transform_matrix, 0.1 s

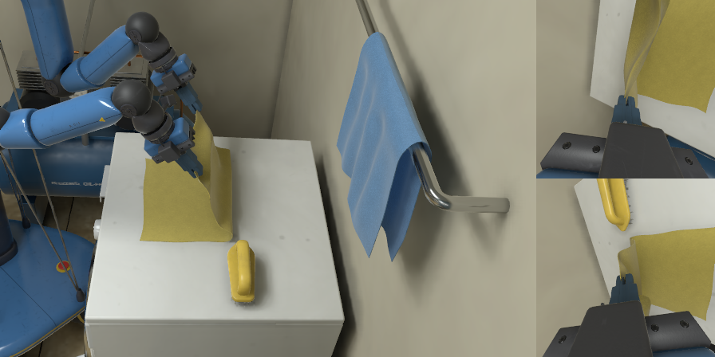R 603 210 196, 41 41 -81, -58 -58 -58, 2. L 442 368 194, 55 25 -79, -57 -58 -58, 2. Camera 1271 -488 1109, -41 60 -69, 75 65 12
right matrix: 0.707 -0.575 0.412 0.603 -0.708 -0.576 0.409 0.210 0.002 -0.581 -0.814 0.196; gripper: 0.002
left matrix: 0.604 -0.573 0.554 0.442 -0.778 -0.575 0.254 0.368 0.173 -0.584 -0.793 0.194; gripper: 0.002

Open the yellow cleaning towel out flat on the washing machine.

right matrix: 0.707 -0.529 0.469 0.624 -0.707 -0.527 0.472 0.231 -0.003 -0.665 -0.747 0.242; gripper: 0.000
left matrix: 0.591 -0.526 0.612 0.462 -0.791 -0.526 0.311 0.389 0.158 -0.668 -0.727 0.240; gripper: 0.000
